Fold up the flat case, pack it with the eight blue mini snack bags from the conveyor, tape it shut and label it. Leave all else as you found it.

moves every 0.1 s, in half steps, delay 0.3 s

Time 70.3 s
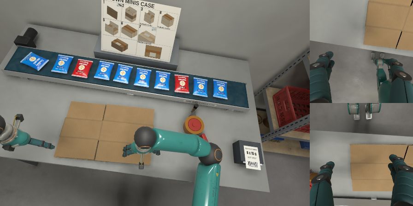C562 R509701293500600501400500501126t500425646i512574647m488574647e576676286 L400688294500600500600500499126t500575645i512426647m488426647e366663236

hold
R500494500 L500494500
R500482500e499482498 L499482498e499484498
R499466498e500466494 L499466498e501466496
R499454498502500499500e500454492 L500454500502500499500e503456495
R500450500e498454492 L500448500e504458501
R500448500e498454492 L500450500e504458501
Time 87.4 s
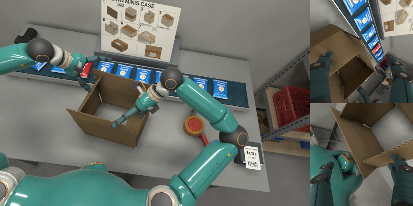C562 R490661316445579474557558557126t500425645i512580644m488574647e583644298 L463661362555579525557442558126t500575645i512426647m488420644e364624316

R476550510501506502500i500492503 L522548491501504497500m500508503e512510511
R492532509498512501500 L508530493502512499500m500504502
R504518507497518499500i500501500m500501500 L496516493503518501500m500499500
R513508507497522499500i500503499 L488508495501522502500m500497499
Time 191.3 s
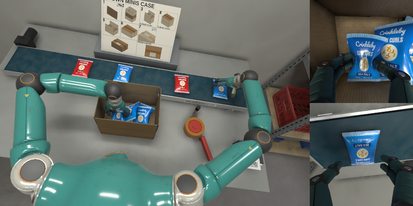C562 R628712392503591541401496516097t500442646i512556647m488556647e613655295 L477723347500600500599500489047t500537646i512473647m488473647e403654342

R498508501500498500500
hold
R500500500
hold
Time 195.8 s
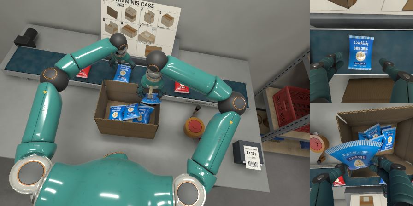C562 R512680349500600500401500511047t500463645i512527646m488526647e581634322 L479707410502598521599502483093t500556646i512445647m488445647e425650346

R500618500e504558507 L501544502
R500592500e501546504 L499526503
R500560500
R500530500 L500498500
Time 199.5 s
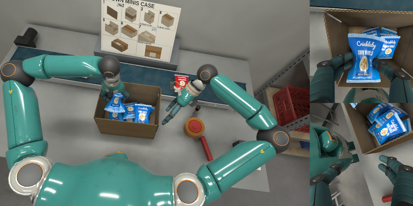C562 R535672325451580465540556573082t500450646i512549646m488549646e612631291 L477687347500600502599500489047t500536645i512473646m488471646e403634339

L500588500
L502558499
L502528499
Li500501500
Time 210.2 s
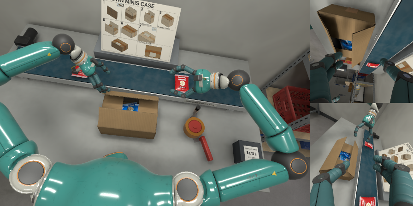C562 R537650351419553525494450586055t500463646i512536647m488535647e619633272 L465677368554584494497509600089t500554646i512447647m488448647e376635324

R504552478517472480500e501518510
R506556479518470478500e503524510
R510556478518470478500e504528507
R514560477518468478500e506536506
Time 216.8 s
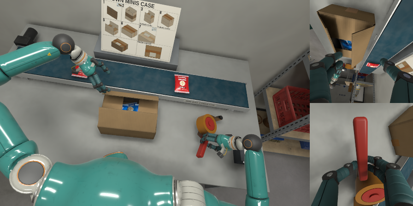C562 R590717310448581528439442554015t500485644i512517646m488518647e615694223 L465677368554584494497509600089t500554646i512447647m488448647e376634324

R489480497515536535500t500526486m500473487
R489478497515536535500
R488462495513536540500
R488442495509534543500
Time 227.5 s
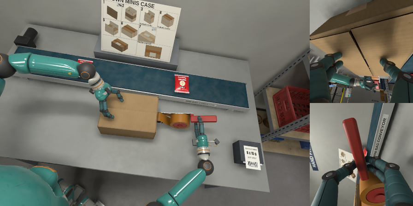C562 R583711337500505600518598496016t500484645i512515645m488518646e524707233 L476707349547583471542508590089t500553645i512447646m488448647e374649358

R499466504501500502500
R499456504499500496500
R499448503498500488500 Lt500508500
R503448501499500484500
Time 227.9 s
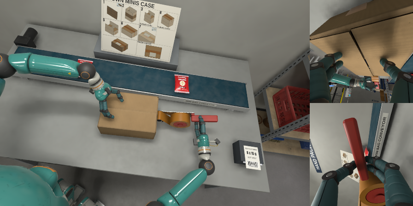C562 R583709337499504600513599496016t500484645i512515645m488518646e524706234 L475707349547583471542508590089t500554645i512447646m488448647e374649358

R503468501499500490500 Lt500508499
hold
R501500502501500502500 Li500503501
hold
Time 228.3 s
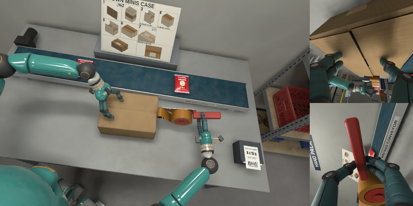C562 R583698337499505600523597496016t500483645i512515645m488518646e527704231 L475707349547583471542507590089t500554646i512447646m488448647e374649358

R501496502500500500500
R493476504501498489500
R483450505499498475500e513490481
R469424508498498459500
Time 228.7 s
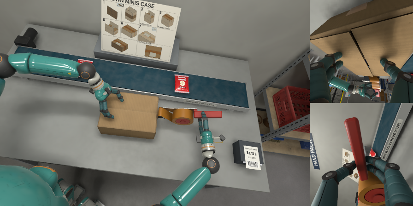C562 R583697337500505600524597495016t500483645i512515645m488518646e527704231 L475707349547583471542508590090t500554645i512447647m488448647e374649358

R456408507498498446500
R442402508497498438500
R429410508494500435500
R417422509494500435500i500479491
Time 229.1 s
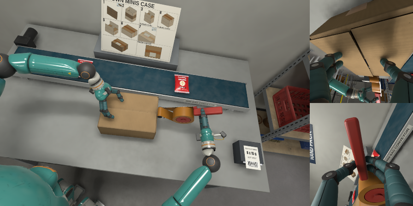C562 R579688338499506600542591495016t500483645i512515645m488518646e529702228 L475707349547583471542508590090t500554645i512447647m488448647e374649358

R407432510495500432500 Li500503501
R397444512495498432500
R390454511495498432500
R388470512494498433500
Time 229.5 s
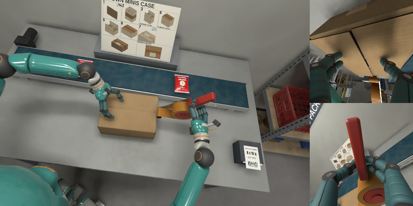C562 R562666340504510599584554491016t500483645i512515645m488517646e535694220 L475707349547583471542508590090t500554645i512447647m488448647e374649358

R387482513494500433500 Li500502500
R393494513495500439500 Lt500506500
R403506512496498447500
R417516509496498461500
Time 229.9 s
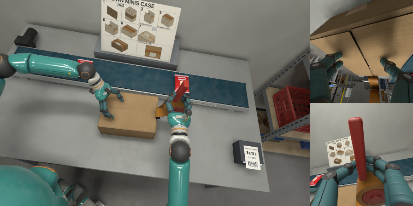C562 R541658342508511599599511491016t500483645i512515645m488517646e536692221 L475707349547583471542507590090t500555645i512448647m488448647e374649358

R430522510499498475500
R434520510500500485500
R436516510500500492500
R444510507499498496500
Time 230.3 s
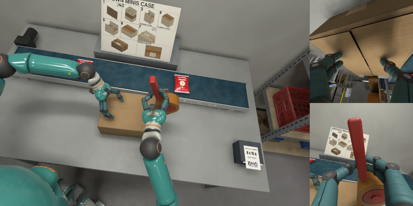C562 R518659343513510599595469491016t500483645i512515645m488517646e533695229 L476707349547583471542507590090t500554645i512447647m488448647e374649358

R454510506e487508525
R472508505499500503500
Li500499500
hold
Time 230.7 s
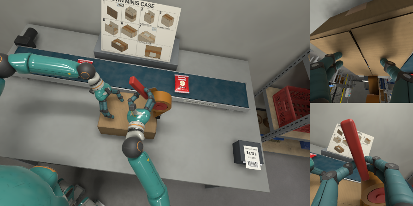C562 R505661345513509599592461491016t500483645i512514645m488518646e529698236 L476708349548583472542507590089t500554646i512448647m488448647e374649358

hold
L494496506i500499500
L488478514494498502500
L482470543494490487500t500503500
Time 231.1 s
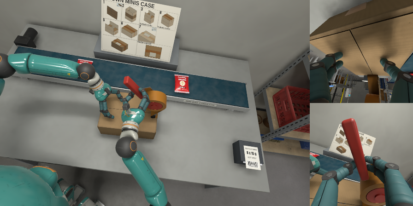C562 R502661345514509599591460491016t500483645i512514645m488518646e529699237 L475708349548583472542506590089t500554646i512448647m488448647e374649358

L477478572496482474500t500496500
L471492599495474464500t500495500
L470498612495472458500t500495500
R503508503499500504500 L472506611495472458500
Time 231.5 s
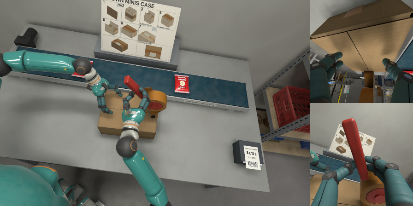C562 R502661345513509599591460491016t500483645i512514645m488518646e529699237 L472703358557578474536505593094t500559645i512448647m488448647e366650359

R501510502501500504500 L475514600496472461500
R484510503505500503500 L486530561497482478500
R463512503507502502500 L495542523500494492500
R440512504504502501500 L501530502
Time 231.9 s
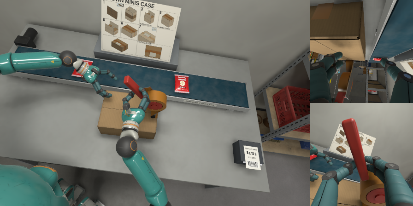C562 R502661345513508599591460491016t500483645i512514645m488518646e528699237 L467704381582556486517500599090t500555645i512448647m488448647e351662358

R422512504e458526547 L499516498
R411510505500500500500e454520554
R412510507500500500500e449518558
R412512507498500501500e445516557
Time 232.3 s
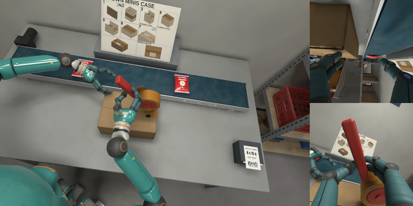C562 R490662345514504599590459489016t500483645i512514645m488518646e522704243 L466707384584552488514501599090t500555645i512447647m488448647e351666358

R412512507498500501500e442514556
R410510507499500498500t500528486i500481491m500471486e438510555
R411512509497500499500e437508551
R413510511497500499500e434504550
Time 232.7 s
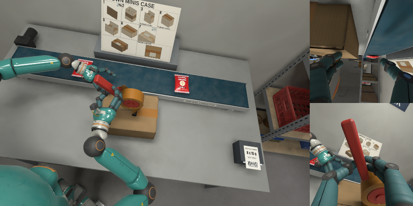C562 R470663346515503599589456488016t500483645i512514645m488518646e511707256 L466708384584552488514501599090t500555645i512447646m488448647e351666358

R411512511499500498500e433502546
R411512511e434502542
R415510510498498501500
R425510509497498499500
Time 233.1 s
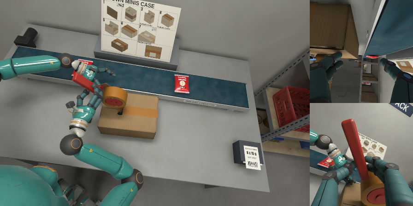C562 R451664348515503599587452488016t500483645i512514645m488518646e497707267 L466708384584552487514502599090t500555645i512447646m488448647e351666358

R437510507499500498500
R453508504501500496500e466492517
R465506501501498489500
R474506498501498483500
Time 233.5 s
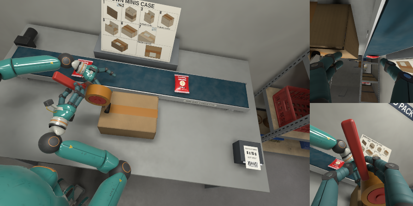C562 R434665349515503599585449489016t500483645i512514645m488518646e484707274 L466708384584552487514501599090t500555645i512447646m488448647e351666358

R475508493504496478500
R464512484508494464500
R447524477511492448500m500475488e508478512
R433542479508492439500t500529485i500477490m500479490e498474520
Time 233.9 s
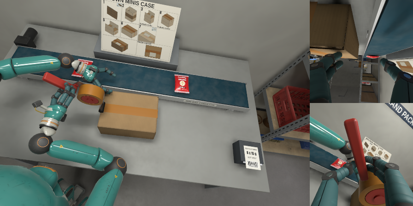C562 R428666348514501599579440489016t500483645i512514645m488517646e482705276 L466708384584552487514501599090t500555645i512447646m488448647e351666358

R424566491502494434500e481478521
R423584503499498435500e464486518
R433594513495504439500e452490515
R449602524490510442500e445496513 Li500501501
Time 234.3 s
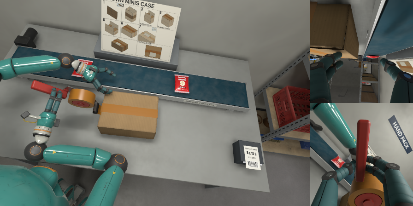C562 R413676344506491599545412489016t500482645i512516646m488513644e481700280 L466708384584552487514502599090t500555645i512447646m488448647e351666358

R465598534486514450500e442502508
R479580534488516462500e447504504
R489554526492512473500
R496526514495506485500
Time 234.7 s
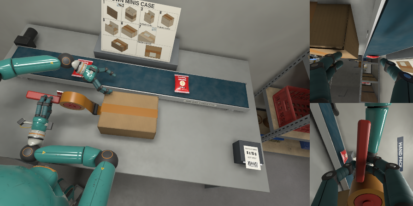C562 R402697349510494599505400493016t500482645i512516646m488513644e470700282 L466708384584552487514502599090t500555645i512447647m488448647e351666358

hold
hold
hold
R501500502499500496500
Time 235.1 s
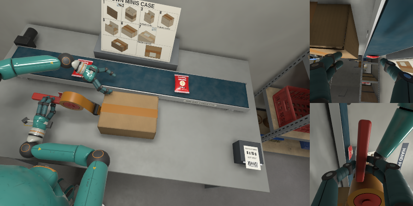C562 R400704352515495599493400496016t500482645i512516646m488513644e465700282 L466708384584552487514502599090t500554645i512447647m488448647e351666358

Rt500530484i500477489m500480490
R509500503498500494500 L501518497
R523500507494498494500 L501526497
R534500508494498494500 L501528496i500502500
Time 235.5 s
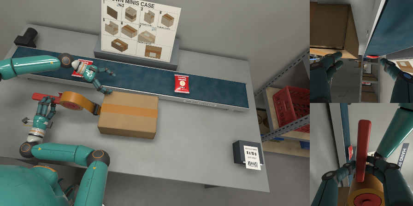C562 R400704353515496599493400497016t500482645i512516646m488513644e465700282 L466708384584552487514502599090t500554645i512447647m488448647e351666358

R535502504497498490500
R530504501i500476489m500481491
R521502502500502494500
Ri500472488m500482492 Li500502501
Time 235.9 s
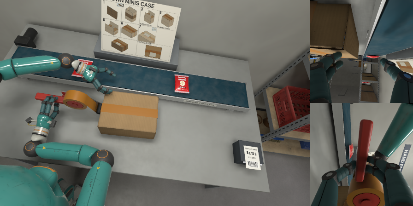C562 R404704353513499599490400500016t500482645i512518646m488513644e469700282 L466708384585552487514502599090t500554645i512447646m488448647e351667358

hold
hold
hold
hold
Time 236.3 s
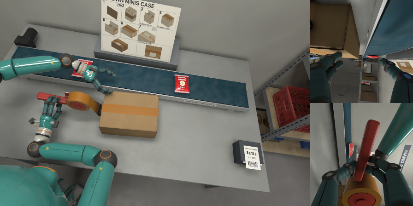C562 R406705353513498599489401500017t500482645i512519646m488513645e472700282 L466708384585551487513503599090t500554645i512447646m488448647e351667358

Li500501502
hold
hold
R509504503
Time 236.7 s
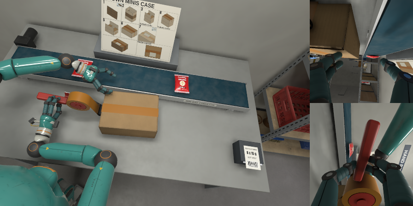C562 R406705353513498599489401500017t500482645i512519646m488513645e472700282 L466708384585551487513503599090t500554645i512447646m488448647e351667358

R508516504e498498501
R506530505e493504498
R504536505e492510494
R503536503499502496500e494512494
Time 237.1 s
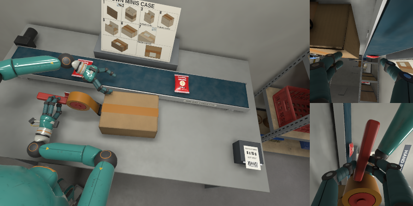C562 R406705353513498599489401500017t500482645i512519646m488513645e472700282 L466708384585551487513503599090t500554645i512447647m488448647e351667358

R507524502500502500500e498508494
R513510500501502504500e505504496
R517480501500502508500i500472487m500483492e515496502 Li500501500
R523452501500502513500e523490505
